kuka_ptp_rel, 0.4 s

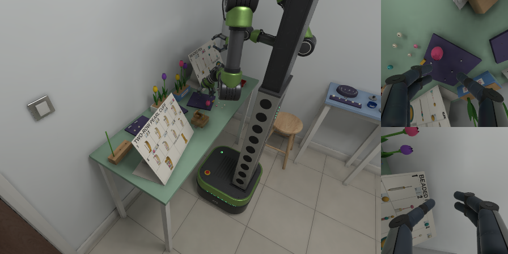R joints -3 -48 143 -1 -56 2, 380 -213 385, 98 2 -18, 18 0 98, 36, tips 0 -27 145, 12 26 147, -12 26 147. L joints -59 -20 102 -44 -75 -66, 301 7 114, 20 -24 -95, 78 62 1, 45, tips 0 32 145, 12 -31 146, -12 -31 146. Torso joints 838. Base. Camera -267 1138 983, 38 -62 -68, -84 -54 3

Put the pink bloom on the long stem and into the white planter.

R: GRIP(35.8)
L: PTP_REL {A1 -2.52, A2 0.39, A3 -1.92, A4 -0.22, A5 -0.63, A6 2.93}
L: GRIP(45.6)
